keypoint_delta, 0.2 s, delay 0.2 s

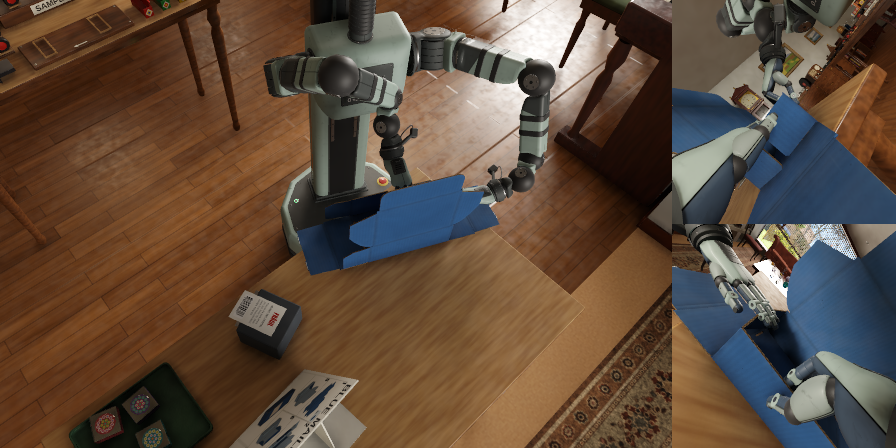R 194 1185 863, 3 100 -8, 34 -9 -94, 0, tips 13 31 104, 17 40 105, 3 40 105, -10 40 102. L 345 1234 841, -53 83 -17, 79 56 25, 26, tips 46 -87 62, 21 -123 78, 3 -129 85, -14 -123 81. Base. Camera 2017, 1 84 54, 100 -1 0

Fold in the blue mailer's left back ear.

R500504500500499501500499501t506538476i498477486m501488493r501496498 L483505495499498501505505503t500500500i506507508m500500501r498504504 B500500500
